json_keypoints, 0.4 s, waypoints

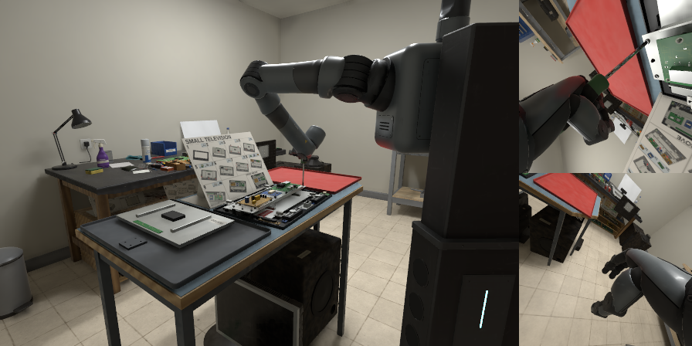R 469 -516 184, 0 0 -100, 84 54 0, 63, tips 16 7 123, 27 86 125, 6 86 125, -16 86 121. L 609 319 168, 67 71 -23, -61 70 38, 0, tips 23 -35 94, 25 -41 67, 6 -39 66, -13 -37 59. Base. Camera -683 453 370, 98 1 -22, 1 -100 -1
{"right": {"points": [468.4, -516.1, 303.9, 434.0, -538.5, 183.9, 503.2, -493.6, 184.0], "thumb": [16.5, 7.1, 123.4], "index": [27.1, 86.0, 124.7], "middle": [5.6, 86.2, 124.8], "ring": [-16.1, 86.0, 121.2]}, "left": {"points": [528.1, 233.9, 195.5, 602.6, 325.6, 172.2, 614.8, 311.7, 164.5], "thumb": [22.6, -35.0, 94.3], "index": [24.5, -40.8, 67.4], "middle": [5.6, -39.5, 65.7], "ring": [-13.0, -37.1, 59.3]}, "base": [0.0, 0.0, 0.000]}

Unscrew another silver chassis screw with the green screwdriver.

{"right": {"points": [469.5, -516.2, 303.5, 435.2, -538.5, 183.5, 503.9, -493.8, 183.5], "thumb": [16.7, 7.7, 123.4], "index": [27.3, 85.3, 124.7], "middle": [5.6, 86.8, 124.6], "ring": [-16.3, 86.0, 121.2]}, "left": {"points": [541.3, 226.6, 193.0, 587.3, 335.8, 171.3, 603.0, 325.8, 163.8], "thumb": [22.7, -36.1, 93.7], "index": [24.4, -40.9, 66.2], "middle": [5.6, -41.6, 60.9], "ring": [-13.1, -37.0, 58.7]}}
